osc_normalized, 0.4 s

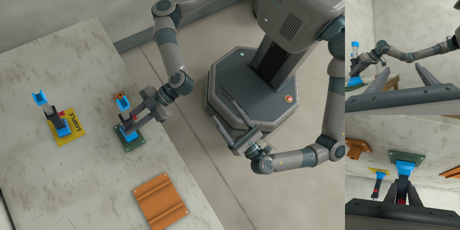R 885 -48 852, 84 -13 -52, 15 99 0, 30. L 557 126 844, 1 -94 35, -100 -1 1, 90. Base. Camera 1059 330 1914, -29 -27 -92, -77 64 6

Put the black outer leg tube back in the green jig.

[-0.003, 0.001, -0.053, 0.000, 0.000, 0.000, 1.00, -0.002, 0.001, 0.002, 0.000, 0.000, 0.000, -0.41, 0.000, 0.000, 0.000]
